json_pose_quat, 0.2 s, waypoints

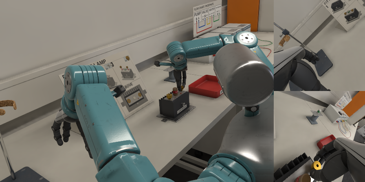R 571 -285 113, 0 0 -100, 32 -95 0, 22, tips 15 28 124, 24 64 125, 6 65 125. L 429 398 232, 0 0 -100, -100 0 0, 96, tips 15 12 123, 21 -106 124, 4 -106 125. Base. Camera -86 704 603, 64 -67 -39, -75 -65 -10
{"right": {"position": [0.571, -0.285, 0.113], "rotation": [0.000, 0.987, 0.160, 0.001], "gripper": 0.022, "thumb": [0.015, 0.028, 0.124], "index": [0.024, 0.064, 0.125], "middle": [0.006, 0.065, 0.125]}, "left": {"position": [0.429, 0.398, 0.232], "rotation": [0.001, -0.707, 0.707, 0.001], "gripper": 0.096, "thumb": [0.015, 0.012, 0.123], "index": [0.021, -0.106, 0.124], "middle": [0.004, -0.106, 0.125]}, "base": [0.000, 0.000, 0.000]}

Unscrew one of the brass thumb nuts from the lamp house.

{"right": {"position": [0.570, -0.283, 0.112], "rotation": [0.000, 0.993, 0.117, 0.001], "gripper": 0.001, "thumb": [0.019, 0.061, 0.110], "index": [0.022, 0.049, 0.119], "middle": [0.005, 0.051, 0.118]}, "left": {"rotation": [0.000, -0.707, 0.707, 0.000]}}
